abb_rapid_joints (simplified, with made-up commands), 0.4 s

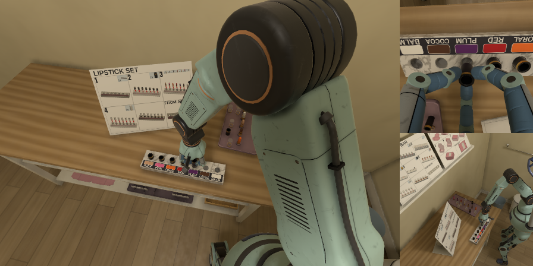R joints -30 32 118 -9 26 -5, 360 213 82, 0 -2 -100, 72 69 -2, 16, tips 0 -16 146, 14 8 146, -14 8 146. Torso joints 305. Base. Head -3 56. Camera 41 207 746, 56 -3 -83, -5 -100 0
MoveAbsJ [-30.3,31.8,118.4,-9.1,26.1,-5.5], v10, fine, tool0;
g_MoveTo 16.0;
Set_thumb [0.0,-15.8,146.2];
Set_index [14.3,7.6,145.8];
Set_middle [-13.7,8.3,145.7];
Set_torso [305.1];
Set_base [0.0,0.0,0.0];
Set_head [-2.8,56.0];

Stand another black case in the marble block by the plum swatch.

MoveAbsJ [-30.1,33.0,118.5,-8.8,24.4,-5.9], v30, fine, tool0;
g_MoveTo 1.5;
Set_thumb [0.0,-7.8,142.7];
Set_index [4.6,1.4,140.7];
Set_middle [-3.4,2.9,140.1];
Set_base [0.0,-0.1,0.0];
